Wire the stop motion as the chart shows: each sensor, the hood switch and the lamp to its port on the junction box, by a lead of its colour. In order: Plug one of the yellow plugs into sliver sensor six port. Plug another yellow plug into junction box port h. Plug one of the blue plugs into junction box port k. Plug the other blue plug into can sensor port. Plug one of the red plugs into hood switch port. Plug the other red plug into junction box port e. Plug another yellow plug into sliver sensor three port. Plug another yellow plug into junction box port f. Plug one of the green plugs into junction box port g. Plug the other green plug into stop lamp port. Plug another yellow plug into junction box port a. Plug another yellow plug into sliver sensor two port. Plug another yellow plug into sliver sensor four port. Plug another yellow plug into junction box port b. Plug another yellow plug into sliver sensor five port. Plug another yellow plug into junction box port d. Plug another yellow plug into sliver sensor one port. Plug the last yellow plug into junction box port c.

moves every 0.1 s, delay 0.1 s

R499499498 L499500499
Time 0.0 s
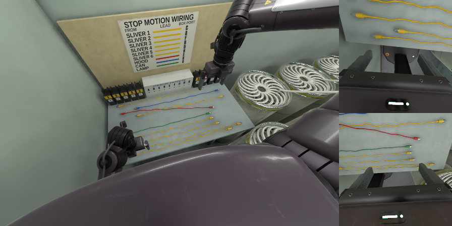C558 R551604354500600500596501529110e598509301 L458648285500600500596500529110e446619199 E483559

E490500
E465501
E433502
E404503
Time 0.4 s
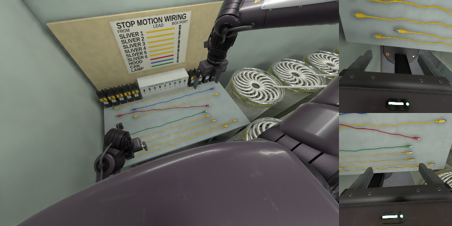C559 R541603358500600500593501536110e592509309 L454649281500600500593500537110e449619194 E479559

R500499499 E389503
E393503
E415503
E448502
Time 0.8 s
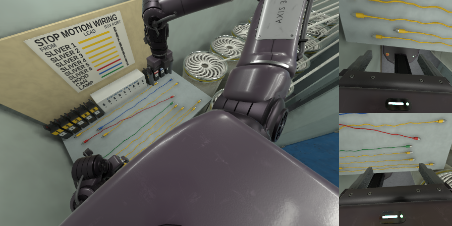C559 R483603364500600499568501574110e551509342 L439648256500600500567500574110e473619177 E452560

R500499498
hold
hold
hold
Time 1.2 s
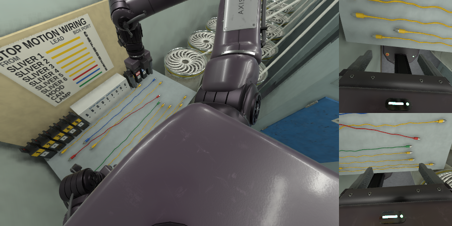C560 R467603361500600499558501582110e537509348 L437648249500600500557500582110e480619174 E445560

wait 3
R501498501501500501500
R503497505502501502500
R507497511504502503500
R509496516505503505500 L501499499
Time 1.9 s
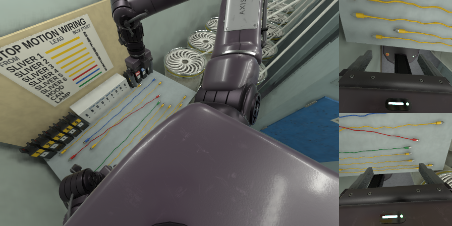C560 R467603363498600502558500581110e538509348 L437648249500600500557500582110e481619174 E445560

R511495521506504507500
R513495523508505508500
R513497523508505509500
R511499522508505509500
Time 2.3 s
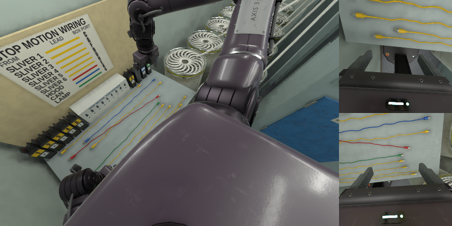C560 R472601373487598512563499577110e550515348 L437648249500600500557500582110e480619174 E445560

R508501519509505510500e529527498
R503503514509504510500
R497504509509502510500
R489504504508501511500
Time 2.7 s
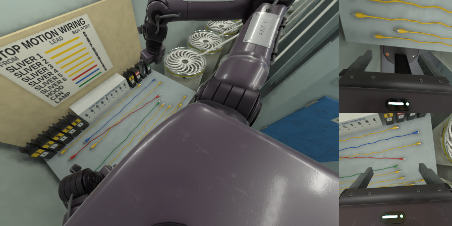C560 R474602381473593525568500573110e563527347 L436648249500600500557500582110e480619174 E445560

R481503499508500511500e510548502
R475501493508499510500e500547504
R469498488508497510500e493545504 Le500499500
R463493484508496510500
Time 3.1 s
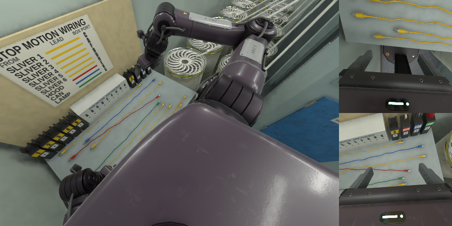C560 R465604380458584535567502574110e567549348 L436649249500600500557500582110e480619174 E445560

R463490482508496509500e482537505
R463485481508495509500
R466484480507495508500
R471484481507495507500
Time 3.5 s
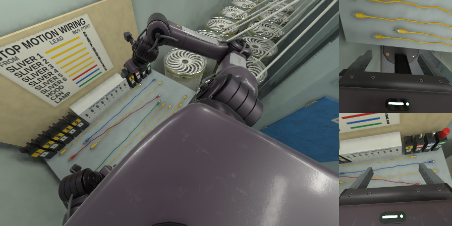C560 R449599373445572541562502579110e560564350 L436648249500600500557500582110e480619174 E445560

R477485484506496506500
R484488487504497504500
R490492491
R496496495501500501500
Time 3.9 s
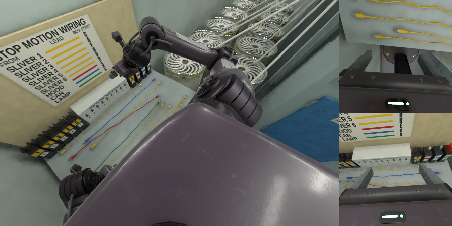C560 R439593367438565543557500582110e552572351 L437648249500600500557500582110e480619174 E445560

hold
hold
hold
hold
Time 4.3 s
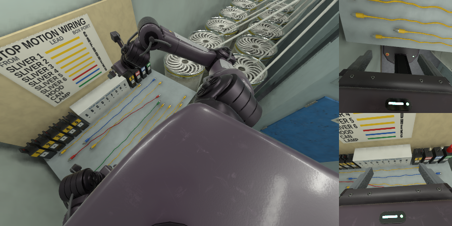C560 R439593367437564544557500582110e550573351 L437648249500600500557500582110e480619174 E445560

hold
hold
R500499497
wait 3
B504496497
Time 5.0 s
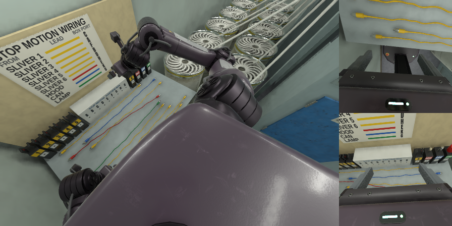C560 R439593367437564544557500582110e550573351 L437648249500600500557500582110e480619174 E445560

B512488489
B522478479
B530468471
B536461466
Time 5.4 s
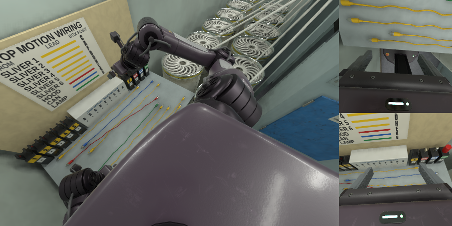C559 R438592368437564544557500582110e550573355 L436648250500600501557500582110e480619177 E445560

B539458463
B539459463
B536462466
B529469472
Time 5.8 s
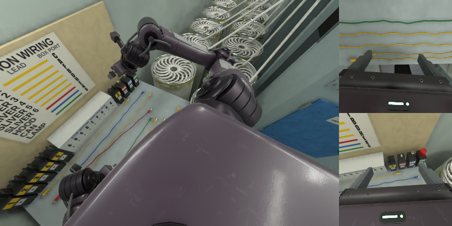C560 R439593367437565543557501582110e551573350 L437648248500600499557500582110e481619173 E445560

B521478479
B511489489
hold
L500500495
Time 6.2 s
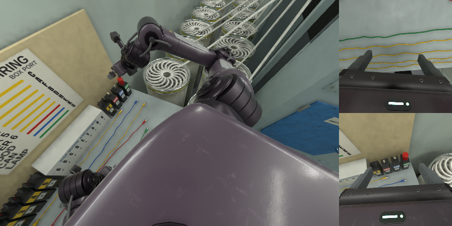C560 R439593365437565543557501582110e550572349 L437648247500600499557501582110e481618171 E445560

R500497496
hold
hold
hold
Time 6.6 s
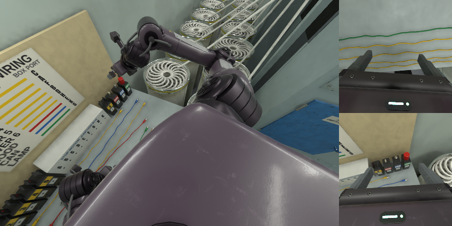C559 R439592367437564544557500582110e550573353 L437648249500600500557500582110e480619175 E445560

hold
hold
hold
hold
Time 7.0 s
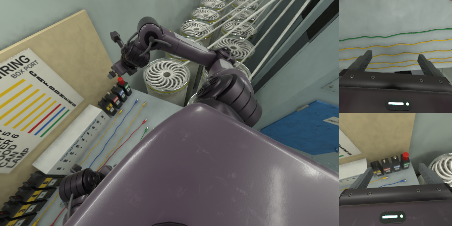C560 R439593366437565544557500582110e550573351 L437648248500600500557500582110e480619173 E445560

R500502499 L500502499
R500509500e499510500 L500509500e499510502
R501516499e499518500 L500516499e499519502
R501520498e499522500 L500520499e500522502
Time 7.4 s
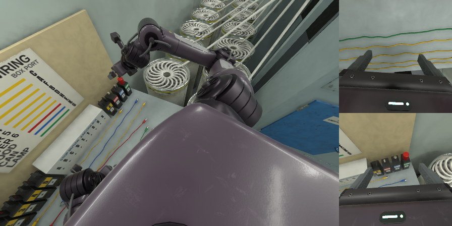C560 R439593367437564544557500582110e550573351 L436649249500600500557500582110e480619174 E445560

R500519498e499521500 L500520499e500521501
R500515498e498519500 L501517498e499519502
R500507499 L501508498
hold
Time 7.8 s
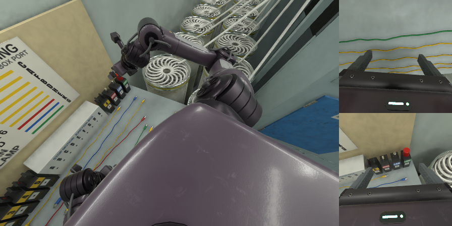C560 R439593367437564544557500582110e550573351 L437648249500600500557500582110e480619174 E445560

R501499498 L500500499
hold
hold
hold
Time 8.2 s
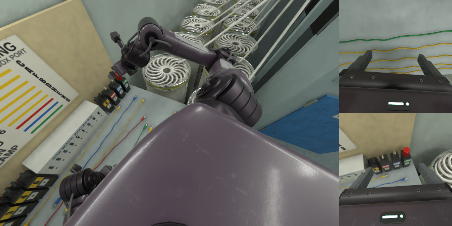C560 R439593367437564544557500582110e551573351 L437648249500600500557500582110e480619174 E445560

E510498
E534496
E566492
E597488
E623485
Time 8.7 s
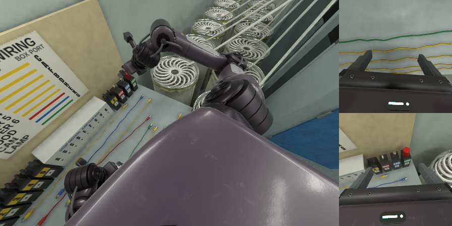C559 R449593371441564549564500577110e560573347 L438649253500600500564500577110e475619175 E450559

E638483
E642482
E633483
E613486
